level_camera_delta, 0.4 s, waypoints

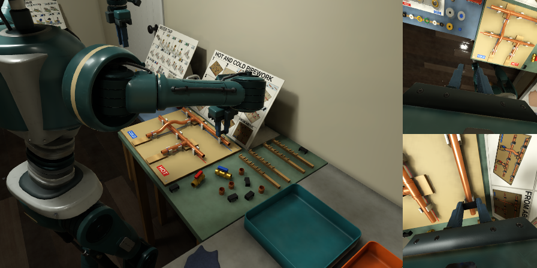R 86 618 892, 0 100 0, 82 0 57, 30. L -296 320 1059, 0 100 0, 57 0 -82, 30. Base. Camera 683, 0 58 82, 100 -1 0

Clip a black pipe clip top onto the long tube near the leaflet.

R500505500500500500470 L500500500500500500500 B500500500
